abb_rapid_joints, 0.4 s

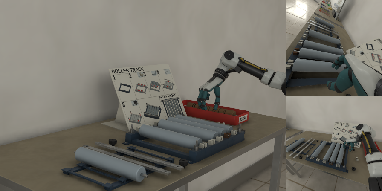R joints 29 39 79 68 -87 -40, 512 -400 122, -7 11 -99, 76 65 2, 45, tips 15 16 124, 23 75 125, 6 77 125, -10 40 66, -21 39 59. Torso joints 428. Base. Camera 348 1508 532, 24 -95 -19, -97 -25 5
MoveAbsJ [29.2,39.0,79.4,67.7,-87.4,-39.9], vmax, fine, tool0;
g_MoveTo 44.6;
Set_thumb [15.0,16.5,124.3];
Set_index [23.5,75.4,125.1];
Set_middle [5.8,76.8,125.1];
Set_ring [-10.2,40.4,65.8];
Set_little [-21.4,39.1,59.4];
Set_torso [428.0];
Set_base [0.0,0.0,0.0];

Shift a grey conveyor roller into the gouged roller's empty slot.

MoveAbsJ [35.9,28.9,77.1,60.1,-96.1,-54.5], vmax, fine, tool0;
g_MoveTo 45.8;
Set_thumb [15.4,16.6,124.0];
Set_index [23.5,77.3,125.1];
Set_middle [6.9,76.8,125.1];
Set_ring [-10.2,40.4,66.8];
Set_little [-21.3,39.1,60.1];
Set_base [0.1,0.0,0.0];
